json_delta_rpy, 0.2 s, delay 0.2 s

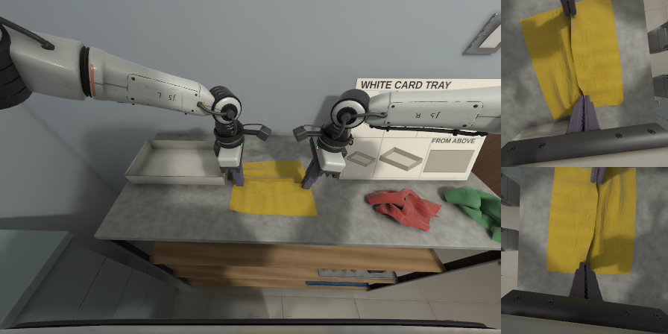R 463 -174 917, 1 9 -100, 100 -7 0, 2. L 476 33 916, 0 -9 -100, -100 7 0, 3. Base. Head 0 49. Camera 148 0 1354, 66 0 -75, 0 -100 0

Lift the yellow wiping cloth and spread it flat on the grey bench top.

{"right": {"grip": 0.00}, "left": {"grip": 0.04}}
